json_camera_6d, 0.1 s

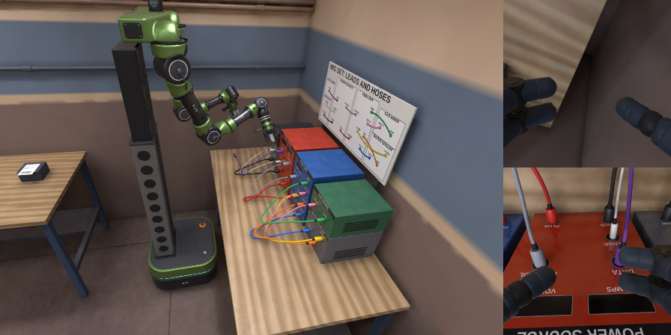R 115 -141 1572, 22 76 62, -28 -56 78, 48, tips 0 -33 130, 12 32 132, -12 32 132. L -112 -352 1941, 23 75 62, -48 -46 75, 46, tips 0 32 132, 12 -32 134, -12 -32 134. Base. Camera 1061, 4 -83 -56
{"right": {"position": [0.115, -0.141, 1.572], "rotation": [-0.935, 0.342, -0.091, -0.279, -0.556, 0.783], "gripper": 0.048, "thumb": [0.000, -0.033, 0.130], "index": [0.012, 0.032, 0.132], "middle": [-0.012, 0.032, 0.132]}, "left": {"position": [-0.112, -0.352, 1.941], "rotation": [-0.847, 0.467, -0.253, -0.478, -0.464, 0.745], "gripper": 0.046, "thumb": [0.000, 0.032, 0.132], "index": [0.012, -0.032, 0.134], "middle": [-0.012, -0.032, 0.134]}, "base": [0.000, 0.000, 0.000]}

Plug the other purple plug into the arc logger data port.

{"right": {"position": [0.104, -0.128, 1.533], "rotation": [-0.927, 0.366, -0.087, -0.291, -0.551, 0.782], "gripper": 0.057, "thumb": [0.000, -0.039, 0.137], "index": [0.012, 0.038, 0.139], "middle": [-0.012, 0.038, 0.139]}, "left": {"position": [-0.112, -0.316, 1.945], "rotation": [-0.753, 0.531, -0.388, -0.625, -0.394, 0.674], "gripper": 0.040, "thumb": [0.000, 0.025, 0.129], "index": [0.012, -0.027, 0.132], "middle": [-0.012, -0.027, 0.132]}, "base": [0.000, 0.000, 0.000]}
